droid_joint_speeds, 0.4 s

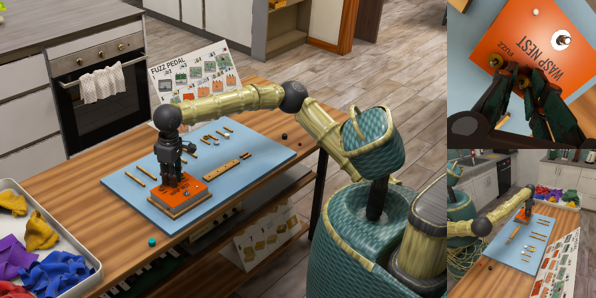R joints 115 4 92 84 -65 -95 -124, 639 249 82, 0 0 -100, -44 90 0, 21. Torso joints 281. Base. Camera -418 999 1080, 60 -56 -57, -68 -73 0

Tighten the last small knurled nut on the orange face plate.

[-0.12, -0.01, 0.15, 0.00, -0.13, -0.13, -1.59, 0.92, -0.002, 0.000, 0.000, 0.000]
